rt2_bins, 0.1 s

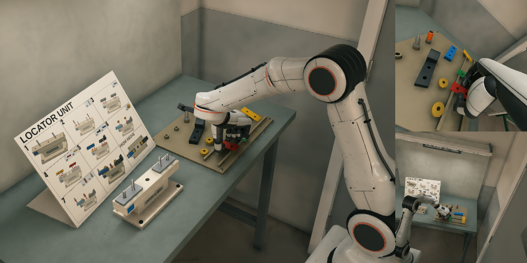R 622 -183 10, 1 -7 -100, 12 -99 7, 10, tips 24 43 154, 25 87 156, 9 62 96, -14 58 86, -30 57 77. Camera -33 748 882, 52 -62 -58, -76 -65 0

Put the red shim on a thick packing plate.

0 128 128 131 128 128 128 240 128 128 128 128 127 128 128 128 128 128 128 129 128 127 129
